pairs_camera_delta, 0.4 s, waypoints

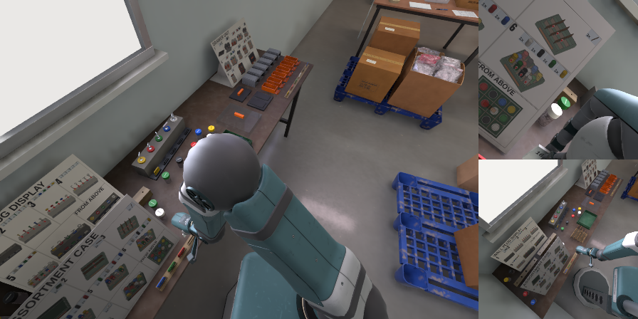R -196 254 776, -8 53 84, -84 -50 23, 0, tips 15 39 124, 17 52 126, 7 44 66. Base. Camera 910, 0 -58 -82

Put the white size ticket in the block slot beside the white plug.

position x=+0 y=+0 z=+1 rotation rx=-0.1 ry=+0.0 rz=+0.0 grip=+1 thumb thumb_x=+1 thumb_y=+7 thumb_z=-2 index index_x=+0 index_y=-6 index_z=-2 middle middle_x=+0 middle_y=+0 middle_z=+1 | base forward=+53 left=+0 turn_left=-0.7
